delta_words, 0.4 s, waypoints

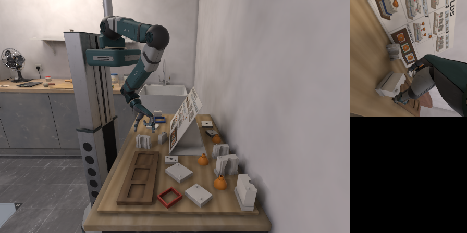R -153 421 889, -7 87 -49, 99 0 -14, 56, tips 15 -2 125, 15 95 126, 6 43 74. Base. Camera 528, 1 36 93, 100 -2 0

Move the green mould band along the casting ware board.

R right 34 down 1 away 117 tipaway 4 ccw 26 tipright 1 close 1t501500500i500500500m500500500 B500500500
